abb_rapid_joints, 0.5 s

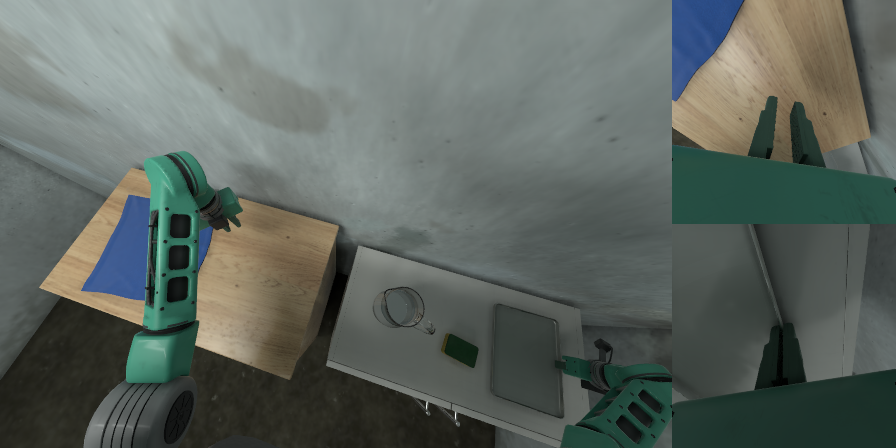R joints 55 19 33 20 154 83 -78, 316 -700 9, 0 -5 -100, 0 -100 5, 2. L joints 17 -41 87 62 127 139 -25, 388 355 254, 0 0 -100, 71 -71 0, 18. Torso joints 440. Base. Head 17 68. Camera 254 17 838, 36 11 -93, 29 -96 0
T_ROB_R: MoveAbsJ [55.0,19.3,32.8,20.4,154.4,83.0,-78.3], vmax, fine, tool0;
T_ROB_R: g_MoveTo 2.3;
T_ROB_L: MoveAbsJ [17.1,-40.9,87.0,61.9,127.1,138.5,-24.9], vmax, fine, tool0;
T_ROB_L: g_MoveTo 18.5;
Set_torso [440.2];
Set_base [0.0,0.0,0.0];
Set_head [16.9,68.1];

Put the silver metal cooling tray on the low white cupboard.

T_ROB_R: MoveAbsJ [55.9,27.4,25.5,15.9,156.7,82.0,-79.7], vmax, fine, tool0;
T_ROB_R: g_MoveTo 0.4;
T_ROB_L: MoveAbsJ [17.0,-40.8,87.0,61.9,127.0,138.5,-24.8], vmax, fine, tool0;
Set_base [-0.2,0.1,0.0];
